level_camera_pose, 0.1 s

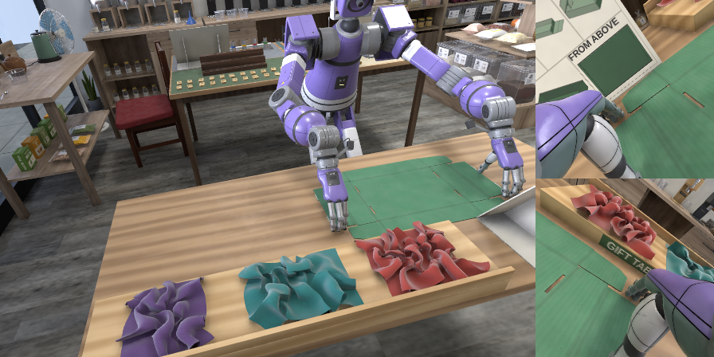R 153 639 732, -2 100 8, 16 8 -98, 96, tips 15 -12 123, 21 106 124, 4 107 125, -12 106 122. L 663 639 834, -1 100 8, -16 -8 98, 96, tips 15 12 123, 21 -106 124, 4 -106 126, -13 -107 122. Base. Camera 658, -4 57 82, 100 7 0
R538660433498600508516508402096t500500500i500500500m500500500r500500500 L666660459499600508484492598096t500500500i500500500m500500500r500500500 B500500500

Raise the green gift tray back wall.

R538660435498600508516509402096m500498500 L666660460498600509484491598096m501500500
